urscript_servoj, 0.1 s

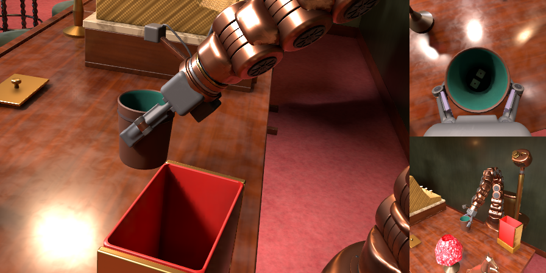R joints -12 -3 6 33 -57 11 -114, 513 6 109, 63 -14 -76, -23 -97 -1, 82. Torso joints 580. Camera 355 679 470, 8 -88 -47, -98 -15 11
servoj([-0.2079, -0.0582, 0.1113, 0.5704, -0.9891, 0.1896, -1.9950])
rq_move(36)
set_torso([0.580])

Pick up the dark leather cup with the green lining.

servoj([-0.3356, -0.0874, 0.1615, 0.5430, -0.9589, 0.2721, -2.0324])
rq_move(82)
